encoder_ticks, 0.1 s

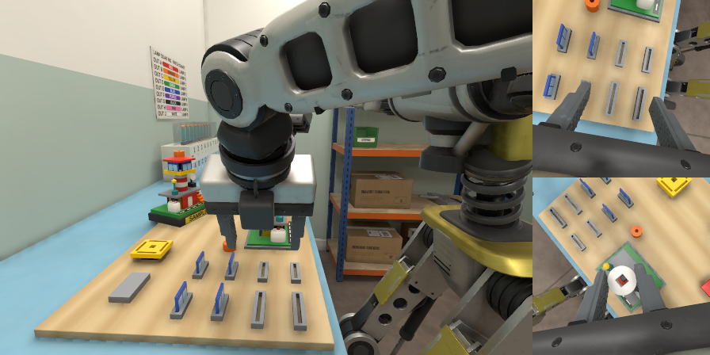R joints 96 39 -88 125 -95 65 26, 381 -18 192, 23 44 -87, 89 -46 0, 32. L joints 99 75 -106 116 -67 64 -55, 379 230 123, 1 -50 -87, -100 -3 0, 72. Torso joints 379. Base. Camera 349 543 274, 8 -97 -22, -100 -8 0
3145,2496,1044,3468,965,2783,2338,32,3176,2896,840,3362,1291,2771,1422,72,379,0,0,2048

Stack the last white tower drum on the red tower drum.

3149,2496,1033,3469,962,2775,2341,0,3174,2896,839,3362,1289,2768,1421,72,381,0,0,2048
